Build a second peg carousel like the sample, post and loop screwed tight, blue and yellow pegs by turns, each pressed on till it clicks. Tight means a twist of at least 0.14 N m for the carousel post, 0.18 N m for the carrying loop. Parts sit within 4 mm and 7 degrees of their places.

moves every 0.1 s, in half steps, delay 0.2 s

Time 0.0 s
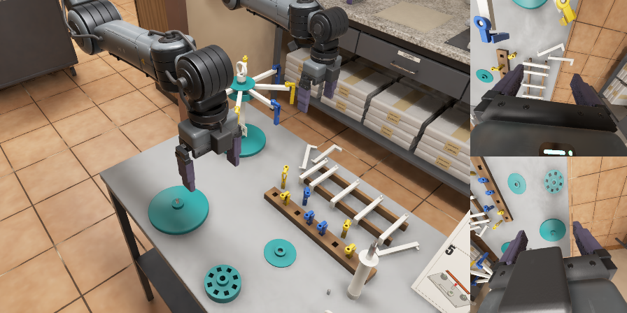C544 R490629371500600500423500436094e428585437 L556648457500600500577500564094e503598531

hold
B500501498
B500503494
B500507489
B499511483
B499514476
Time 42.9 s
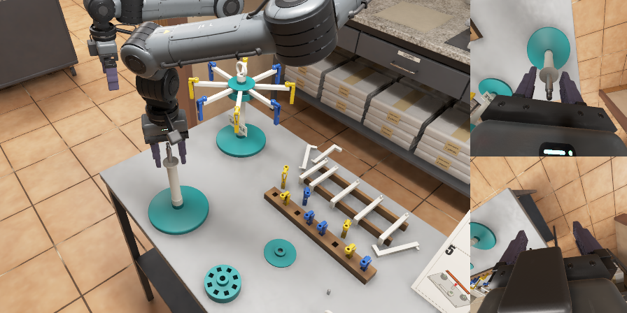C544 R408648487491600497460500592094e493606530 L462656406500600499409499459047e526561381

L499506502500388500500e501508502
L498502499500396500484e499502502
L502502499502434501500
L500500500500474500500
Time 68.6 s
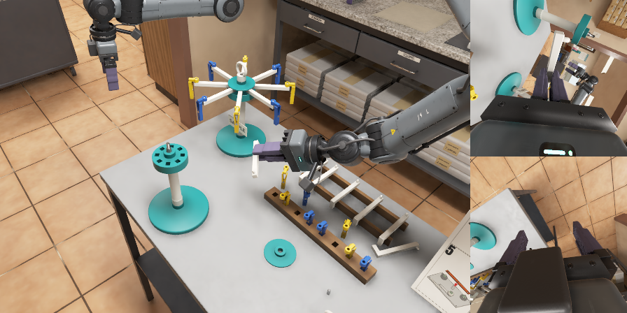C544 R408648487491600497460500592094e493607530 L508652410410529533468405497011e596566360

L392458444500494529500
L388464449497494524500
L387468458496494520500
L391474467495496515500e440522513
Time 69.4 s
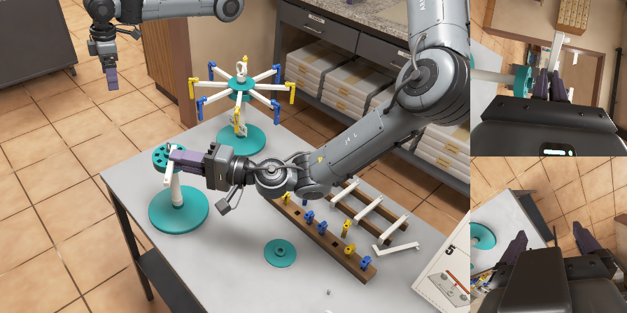C544 R408648487491600497460500592094e493607530 L464638391404500528500400499011e574578365

L498512499
L500508500
hold
hold
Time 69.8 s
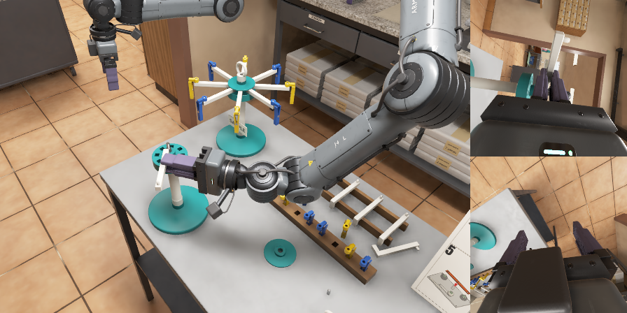C544 R408648487491600497460500592094e493606530 L462641391404500527500400500011e573580366

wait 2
L500504500
L500508500
L499510502499500502500
L500510500
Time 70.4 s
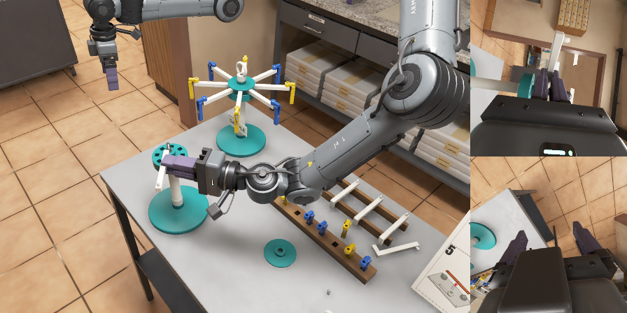C544 R408648487491600497460500592094e493606530 L462642391404500527500400500011e573581367

L500510500
L500510500
L500510500
L500510500
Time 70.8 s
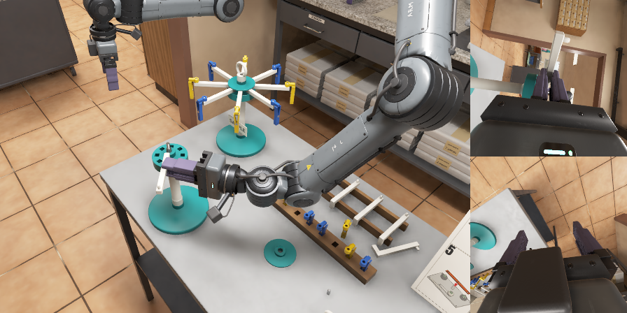C544 R408648487491600497460500592094e493606530 L462644391404499527501400500011e572583368

L500510500
L500510500
L500510500
L500510500
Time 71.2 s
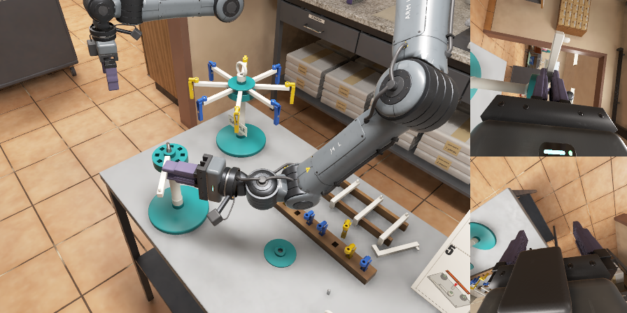C544 R408648487491600497460500592094e493606530 L462646391404499527501400500011e571584369

L500508500
hold
L500502500
hold
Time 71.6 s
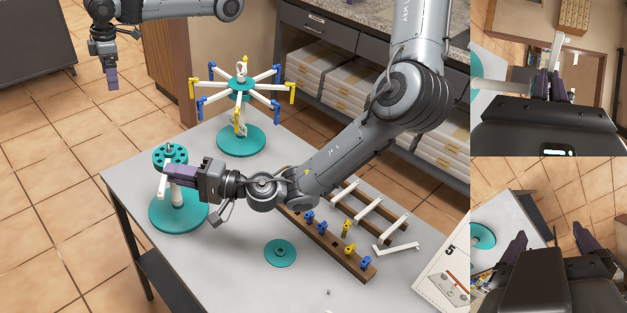C544 R408648487491600497460500592094e493606530 L462648391404499527501400500011e571586370

hold
L500502500498500499514
L500502500498500499513
hold
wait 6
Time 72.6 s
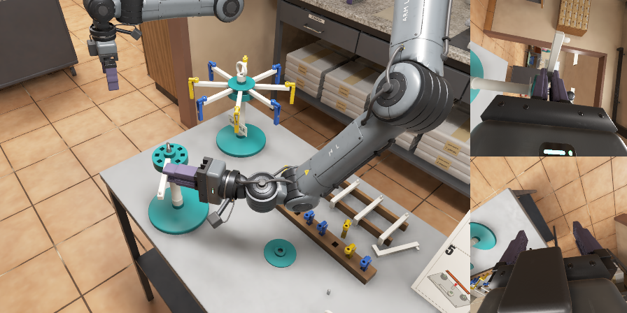C544 R408648487491600497460500592094e493606530 L462648391404499527501400500021e571586371

L500498500
hold
hold
hold
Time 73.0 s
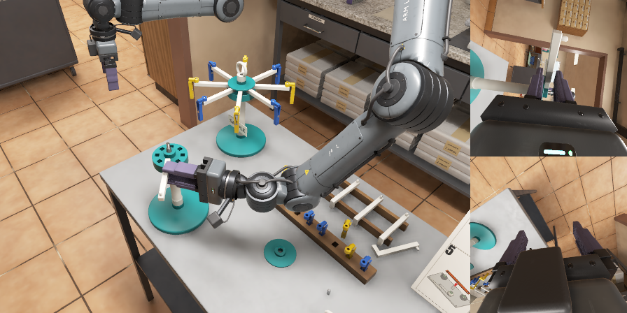C544 R408648487491600497460500592094e493606530 L462648391404500527501400501024e571586370

L507500498
L518500495501500498505
L539504495497500495500
L557506498494500492500
L577514515487500481500
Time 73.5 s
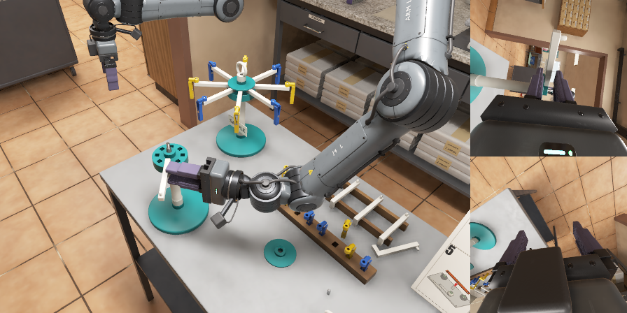C544 R408648487491600497460500592094e493606530 L465648391404501527500400501024e572585370

L592522534478502470505e550434459
L599528547472504462497e549428463
L599532553468506459500e549434471
L600534555467508457500e546444478
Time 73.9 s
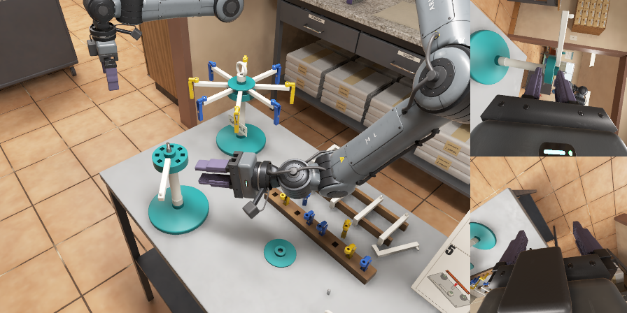C544 R408648487491600496460500592094e493606530 L486653397407525525479404516029e585571361

L602536556468510453500e540452485
L602534556469512451500e530462490
L598534557471514451500
L598538557471516451500
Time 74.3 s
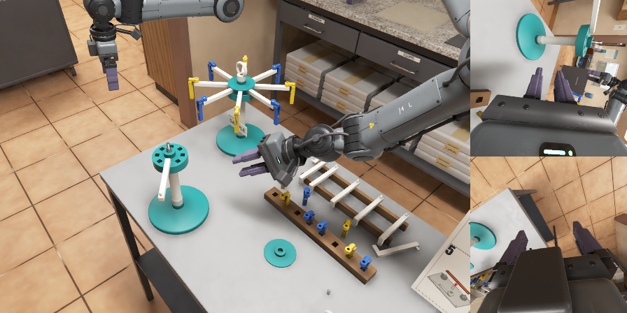C544 R408648487491600496460500592094e493607530 L508660409423561521450423540026e594561357

L600538555471518450500
L602538556473518450500
L600538557477518451500e449524503
L602542558480518450500
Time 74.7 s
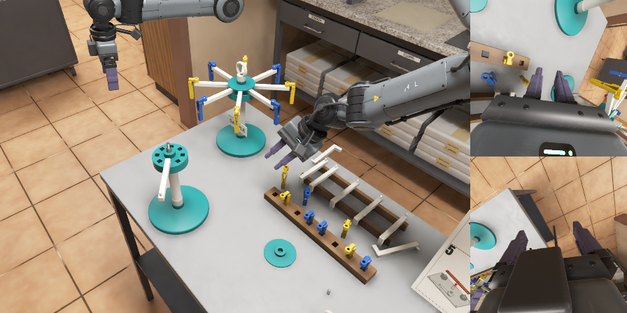C544 R408648487491600497460500592094e493607530 L530668422454588513434456561026e593561357

L598546555481518452500
L591550551484518457500
L577554544486514464500
L546546527490508476500
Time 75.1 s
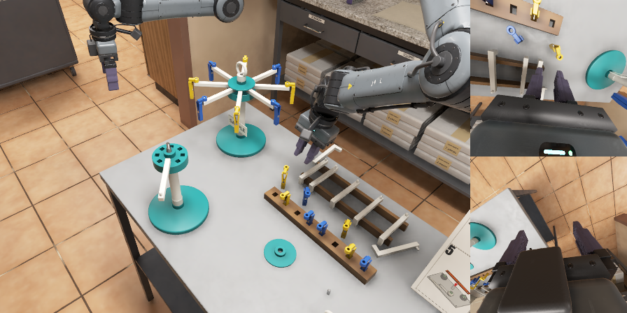C544 R408648487491600497460500592094e493607530 L552678434487599504434488574026e576572361

L519538512496504486500
L506526502
L502516501
L500508500501500498500
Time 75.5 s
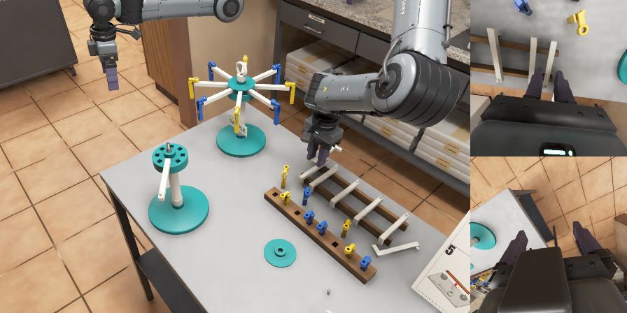C544 R408648487491600497460500592094e493607530 L558686438499600500437499577026e568580367

L500504500
hold
hold
hold
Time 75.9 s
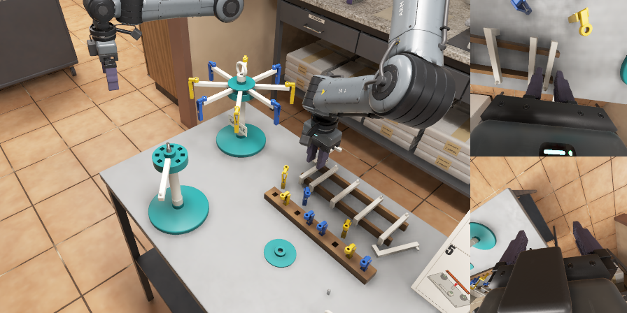C544 R408648487491600497460500592094e493607530 L558687438500600500437500577026e568581368

L498512501500498500500
L498524501e488510511
L498530501
L498532499
L502526501
